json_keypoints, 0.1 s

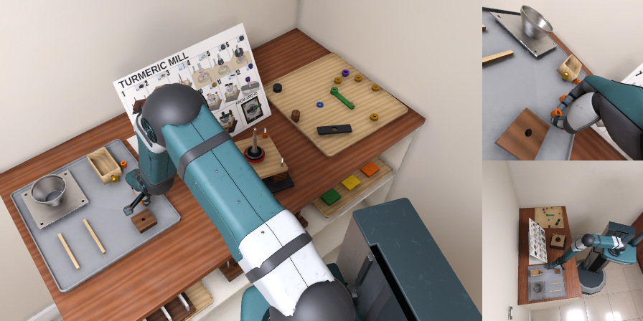R 288 -537 23, 0 -1 -100, 37 -93 1, 4, tips 16 33 123, 16 59 124, 7 44 69. Base. Camera 205 178 1029, -16 -60 -78, -96 28 -1
{"arm": {"points": [287.7, -536.0, 143.0, 283.5, -525.7, 23.0, 292.3, -547.7, 23.1], "thumb": [15.6, 32.8, 123.5], "index": [15.9, 59.4, 124.4], "middle": [6.7, 43.6, 68.9]}, "base": [0.0, 0.0, 0.000]}

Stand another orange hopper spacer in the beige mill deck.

{"arm": {"points": [287.8, -535.9, 143.1, 283.7, -526.5, 23.0, 291.7, -546.8, 23.2], "thumb": [15.6, 33.9, 123.5], "index": [15.9, 58.5, 124.4], "middle": [6.6, 43.6, 67.0]}}
